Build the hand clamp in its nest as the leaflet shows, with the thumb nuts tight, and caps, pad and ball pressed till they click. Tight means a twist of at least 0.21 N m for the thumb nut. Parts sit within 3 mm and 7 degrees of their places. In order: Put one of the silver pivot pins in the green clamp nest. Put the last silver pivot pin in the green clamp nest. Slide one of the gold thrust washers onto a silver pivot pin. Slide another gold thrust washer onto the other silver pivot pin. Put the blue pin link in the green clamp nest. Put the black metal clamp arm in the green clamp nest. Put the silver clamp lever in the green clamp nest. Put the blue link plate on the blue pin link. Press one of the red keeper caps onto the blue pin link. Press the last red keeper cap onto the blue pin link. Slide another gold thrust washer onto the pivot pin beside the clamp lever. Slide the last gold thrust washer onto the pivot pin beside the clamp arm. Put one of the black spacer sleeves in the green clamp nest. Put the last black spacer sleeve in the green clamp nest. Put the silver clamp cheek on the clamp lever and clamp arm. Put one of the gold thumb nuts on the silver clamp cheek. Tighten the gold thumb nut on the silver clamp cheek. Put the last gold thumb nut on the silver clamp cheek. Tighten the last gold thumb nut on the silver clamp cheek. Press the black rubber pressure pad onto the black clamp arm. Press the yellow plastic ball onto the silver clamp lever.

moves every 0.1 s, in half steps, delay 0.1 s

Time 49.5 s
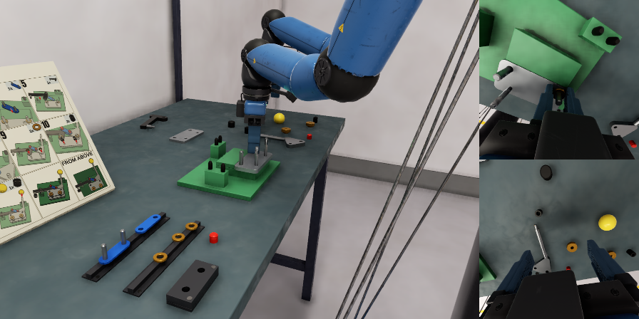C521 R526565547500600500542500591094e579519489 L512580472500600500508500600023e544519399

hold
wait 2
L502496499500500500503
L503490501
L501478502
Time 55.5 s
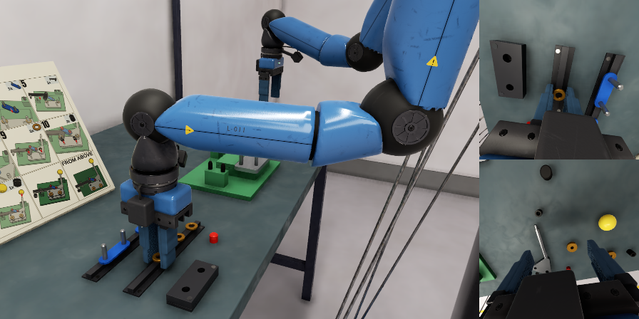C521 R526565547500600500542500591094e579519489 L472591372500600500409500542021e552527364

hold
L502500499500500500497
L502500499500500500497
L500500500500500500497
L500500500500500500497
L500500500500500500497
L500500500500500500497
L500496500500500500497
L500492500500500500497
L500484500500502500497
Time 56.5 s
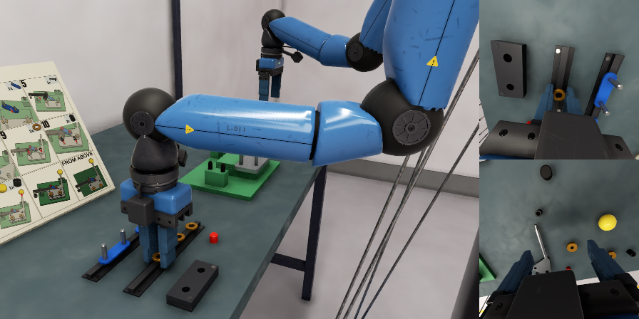C521 R526565547500600500542500591094e579519489 L472590372500600500409500542021e552527364

L500470500500502500497
L502456506500506500497
L502444513500514500497
L509448532500520500497
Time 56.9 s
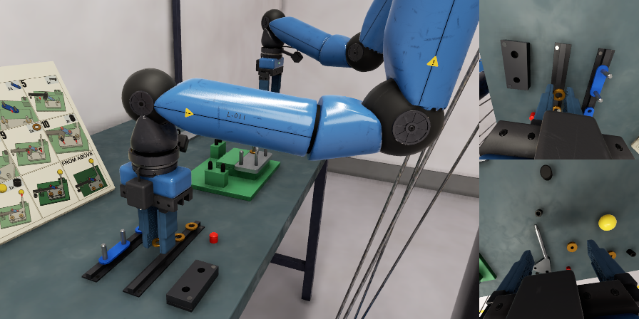C521 R526565547500600500542500591094e579519489 L473582373499600500411499545021e552527364

L521462558500524500500
L531476577499526498500
L537484586499526498500
L538488587502528499500
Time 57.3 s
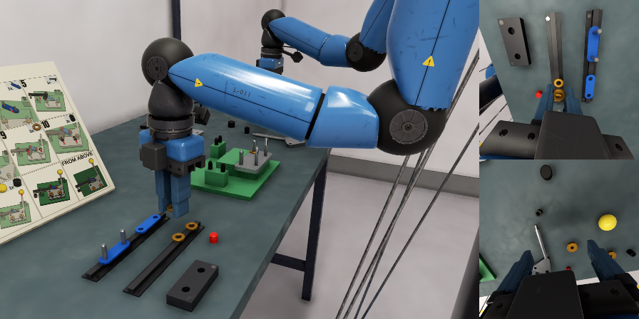C521 R526565547500600500542500591094e579519489 L476575384499600499419500559021e554527364

L534488585502528499500
L530488583502526499500
L528490587502526499500
L529490588502528499500
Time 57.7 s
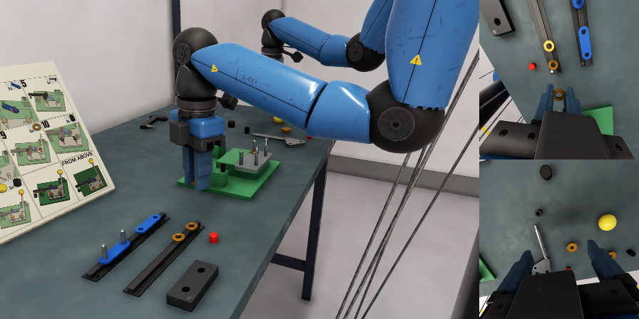C521 R527565547500600500542500591094e579519489 L485572405500600499435500576021e554527366

L531490587502528499500
L533492586502526499500
L533492586500526500500
L531496587500526500500
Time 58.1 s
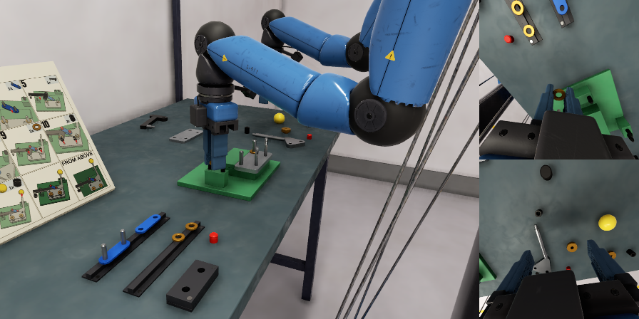C521 R526565547500600500542500591094e579519489 L492570425500600499452500588021e550527371

L531500587502526499500
L531506580502524499500
L528510568502520499500
L524512556503514501500
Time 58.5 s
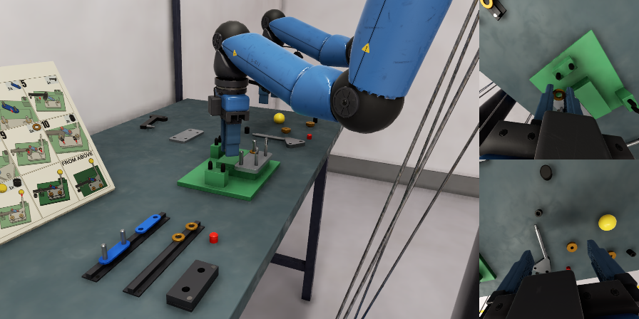C521 R526565547500600500542500591094e579519489 L498571443500600499470501595021e546525379

L521508543
L516506532500500500497
L510502520500500500497
L507502510502500499497
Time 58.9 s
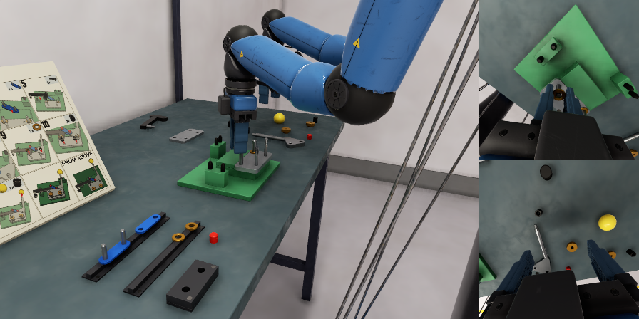C521 R526565547500600500542500591094e579519489 L502573451500600499473500596021e545524385

L502500503
L500500500500500500497
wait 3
L500498500500500500497
L500498500500500500497
L500500500500500500497
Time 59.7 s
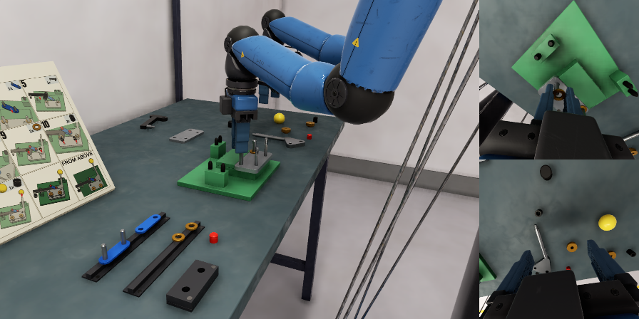C521 R526565547500600500542500591094e579519489 L503573453500600500474500596021e545524385

L500500500500500500497
L502500499500500500497
L505502497500500500497
L507502496500500500497
L508502497500500500497
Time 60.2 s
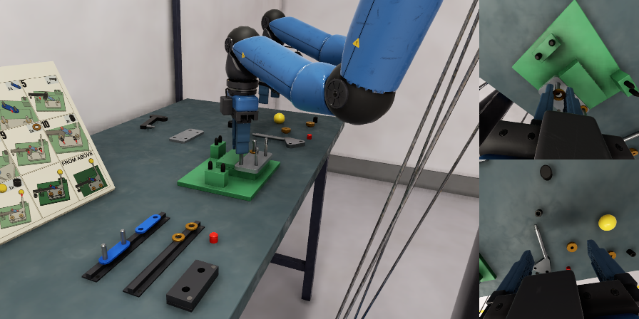C521 R526565547500600500542500591094e579519489 L504573452500600500474500596021e545524385

L506502498500500500497
L502502499500500500497
hold
hold
hold
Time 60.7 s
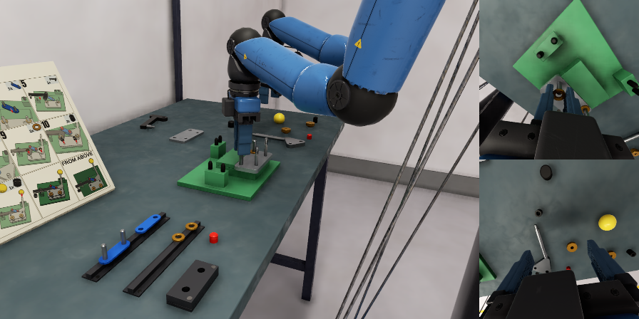C521 R526565547500600500542500591094e579519489 L504574452500600500474500596021e546524384

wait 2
L498500501
L497502499500500500497
L499504498
L502506499
L502508499500500500497
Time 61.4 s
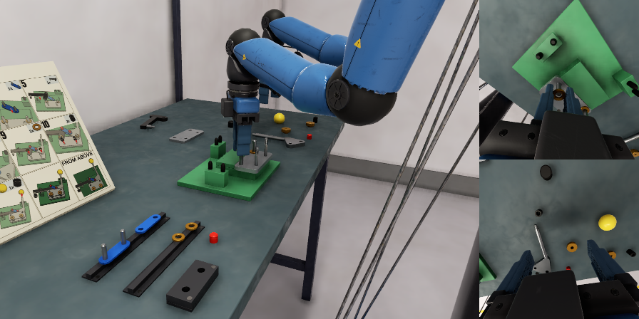C521 R526565547500600500542500591094e579519489 L504574452500600500474500596021e546524384

L501508497500500500497
L501506497500500500497
L502506499500500500497
L500506500500500500497
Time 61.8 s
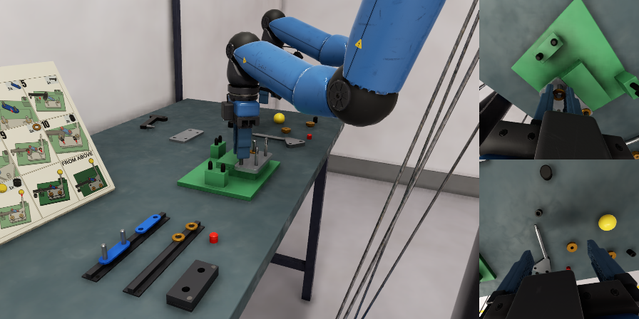C521 R526565547500600500542500591094e579519489 L504576452500600500474500596021e546524384

L500508500500500500497
L498508501
L500508500
L500506500500500500497
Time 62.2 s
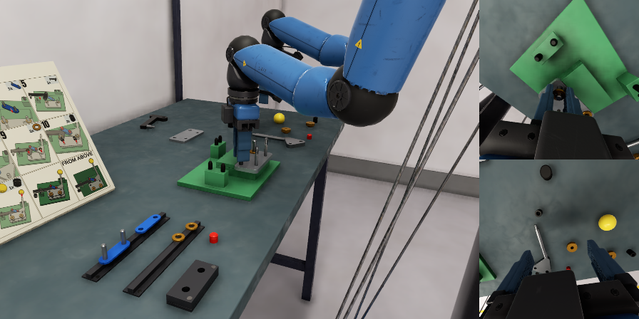C521 R526565547500600500542500591094e579519489 L504578452500600500474500596021e546524384

L502508499500500500497
L500508500501500502497
L500508500500500500497
L502506499500500500500
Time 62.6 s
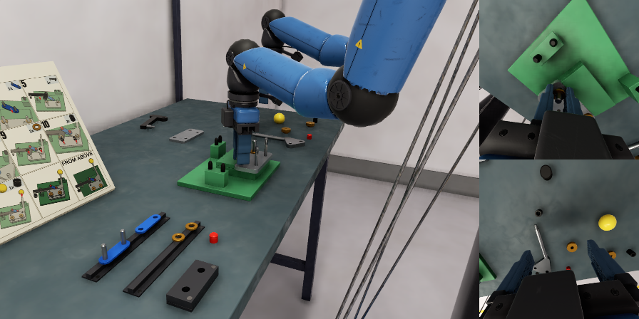C521 R526565547500600500542500591094e579519489 L504580452500600500474500596021e546524384

hold
L500500500500500500497
hold
L499498498500500500497
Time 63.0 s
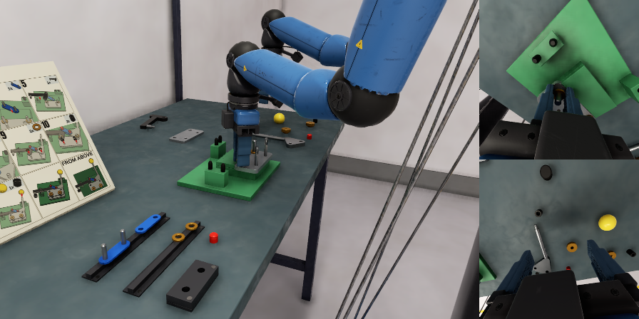C521 R526565547500600500542500591094e579519489 L504581452500600500474500596021e546524384

L501498497500500500497
L502500499
hold
hold
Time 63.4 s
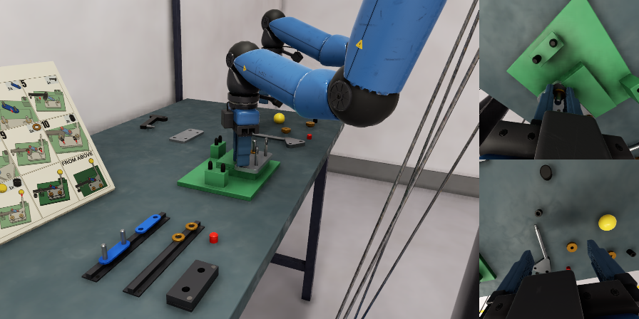C521 R526565547500600500542500591094e579519489 L504581452500600500474500596021e546524384

L500498500500500500515
L500498500500500500511
hold
hold
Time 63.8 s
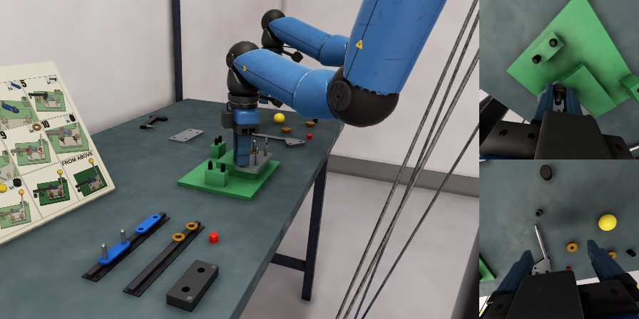C521 R526565547500600500542500591094e579519489 L504581452500600500474500596021e546524384

hold
hold
hold
hold
L500494500
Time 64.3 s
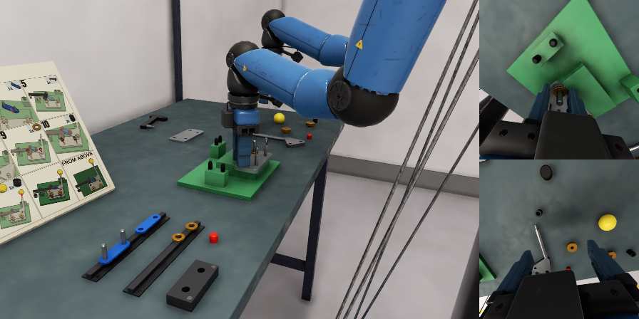C521 R526565547500600500542500591094e579519489 L504581452500600500474500596032e546524384

L500488500
L500476500500500500505
L499464498
L497452495500496500500
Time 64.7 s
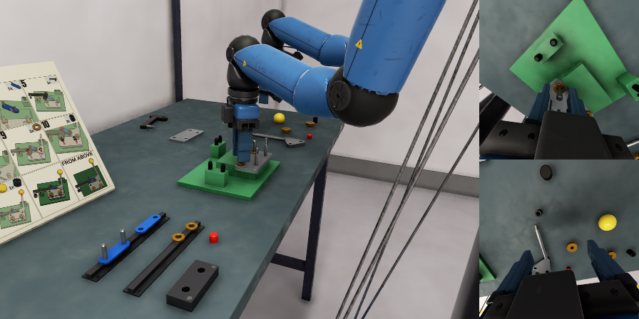C521 R526565547500600500542500591094e579519489 L504577452500600500474500596032e546524384

L490446485500490500500
L473460463500482500505
L458480439500476500497
L449494426499474498500
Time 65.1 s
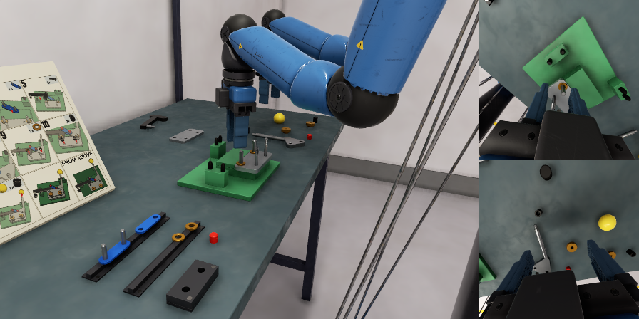C521 R527565547500600500542500591094e579519489 L500567446499600500464499593037e546524383

L446500421500474500500
L449504421498474501507
L451504422498474501500
L451502425498472501500
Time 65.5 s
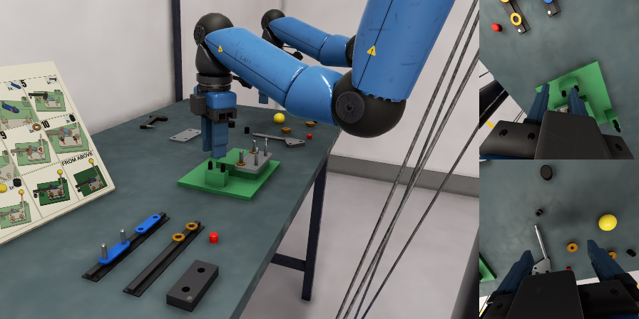C521 R526565547500600500542500591094e579519489 L490567431500600500448500586034e546526376

L449504426500472500500
L446506428500474500500
L445508431498474501500
L444508429498474501500
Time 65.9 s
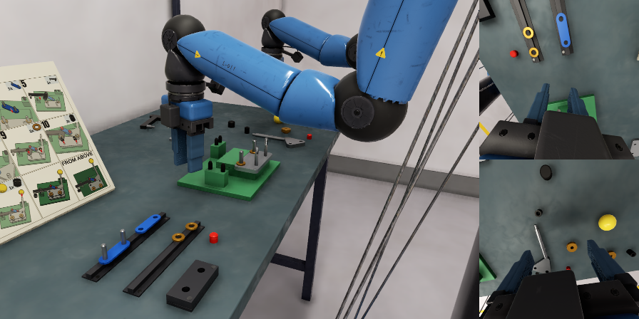C521 R527565547500600500542500591094e579519489 L479568414500600501432500573034e545526372

L444508425498474501500
L444506422498474501500
L446504421500474500500
L452512424500474500500
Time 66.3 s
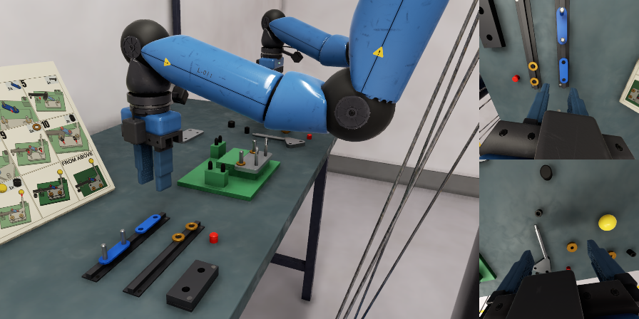C521 R526565547500600500542500591094e579519489 L465570396500600500417500556034e540525370

L460522431498474501500
L469528441498480501500
L475532452498488501500
L482528462
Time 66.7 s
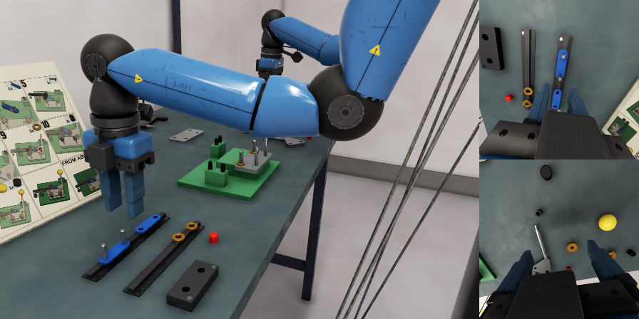C521 R526565547500600500542500591094e579519489 L457575381501600500409500541034e535524367

L488522470
L494516480
L497510488
hold
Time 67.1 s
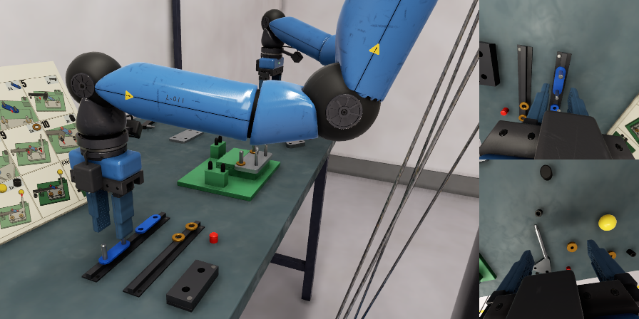C521 R526565547500600500542500591094e579519489 L454580375500600500408500540034e534524366

hold
hold
L502504499
L502510499
L503516501
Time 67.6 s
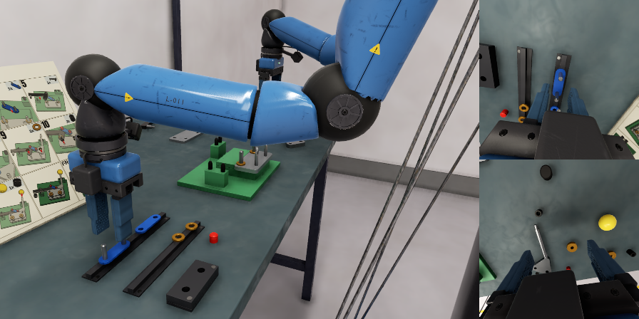C521 R526565547500600500542500591094e579519489 L454581375500600500408500540034e534524366

L501520502
L501522502
L500522500501498502500
L502522499
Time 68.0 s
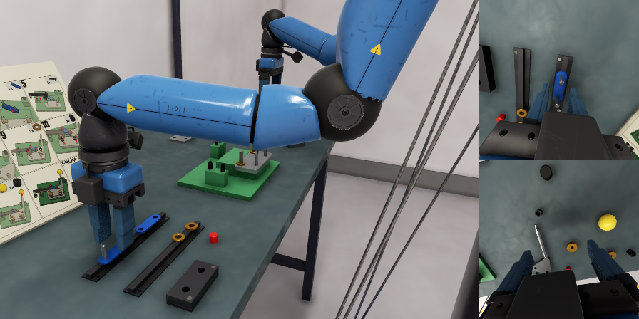C521 R526565547500600500542500591094e579519489 L454585375500600500408500540034e534524366

L503522498500500500500
L503516501
L501510502
hold
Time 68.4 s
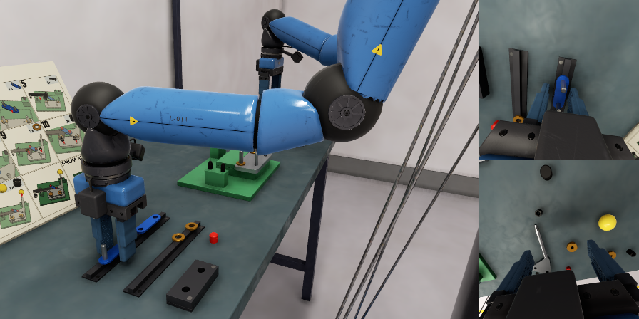C521 R526565547500600500542500591094e579519489 L455590375500600500408500539034e534524366

hold
hold
L499498498500500500495
L497498499
hold
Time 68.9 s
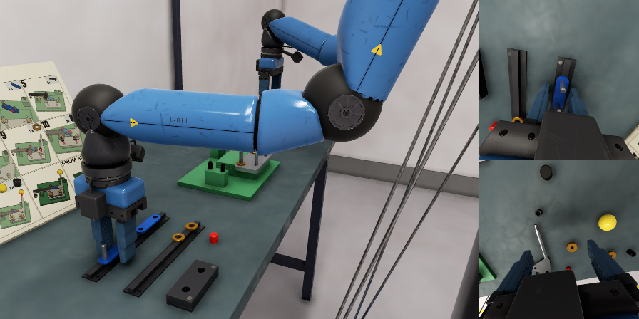C521 R526565547500600500542500591094e579519489 L454590375500600500408500539034e534524366

L500500500500500500495
hold
L500500500500500500495
hold
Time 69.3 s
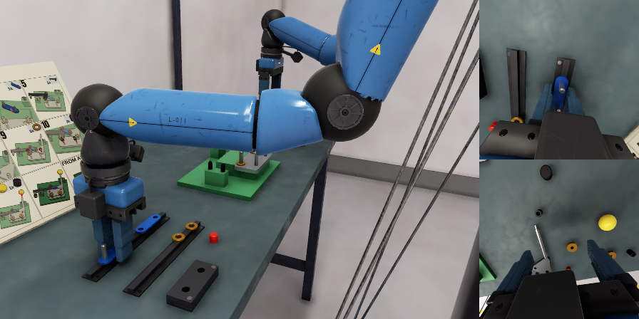C521 R526565547500600500542500591094e579519489 L454590375500600500408500539020e534524366

L500498500500500500495
hold
hold
L500496500
L500490500500500500505
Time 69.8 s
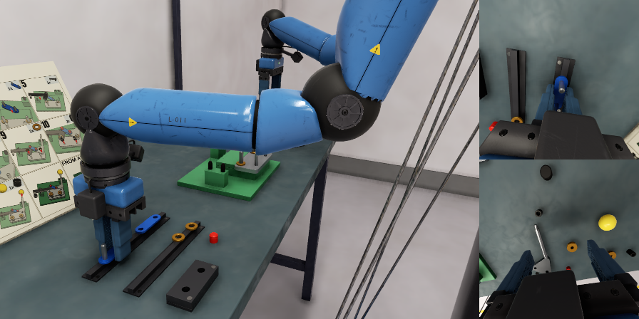C521 R526565547500600500542500591094e579519489 L454590375500600500408500539019e534524366

L500480500
L502470499
L502460499500502500500
L499452503500506500500
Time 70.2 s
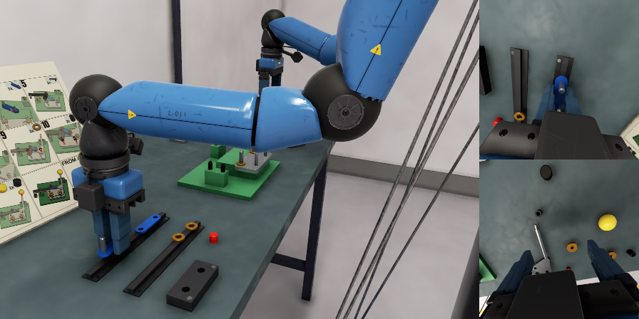C521 R526565547500600500542500591094e579519489 L454586375500600500408500539019e534524366

L505450516500508500500
L515452533500510500500
L525464553500512500500
L533478569500514500500
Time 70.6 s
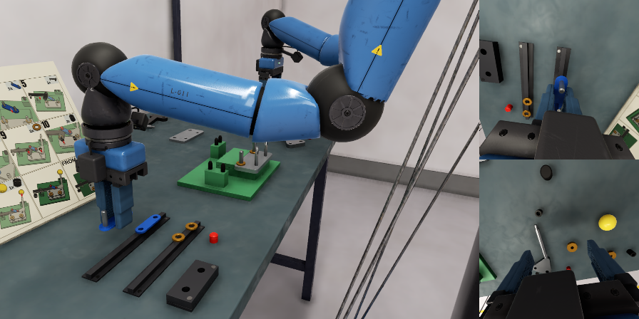C521 R526565547500600500542500591094e579519489 L456575378499600500410499545019e535524366

L538488576501514497500
L539492577501514497500
L536492581500514500500
L536492581500514500500
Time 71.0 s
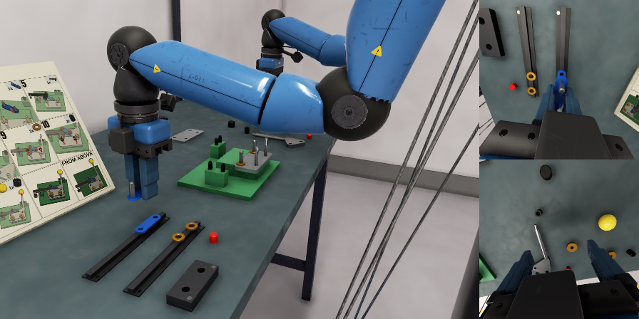C521 R527565547500600500542500591094e579519489 L463572395500600499416500554019e539525370

L539488577502514499500
L542486575502514499500
L545488576502514499500
L543488577502514499500
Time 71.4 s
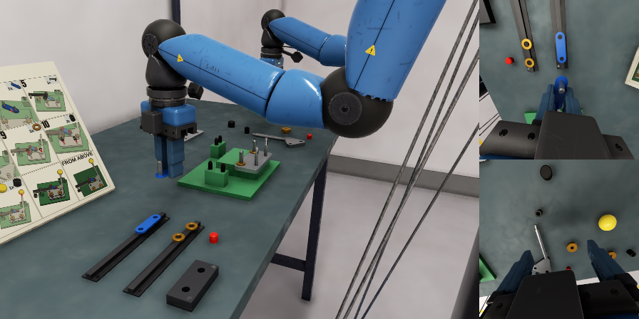C521 R526565547500600500542500591094e579519489 L472570412500600499422500563019e541525373

L541488578500514500500
L539490577500514500500
L541494578502514499500
L541494578502514499500
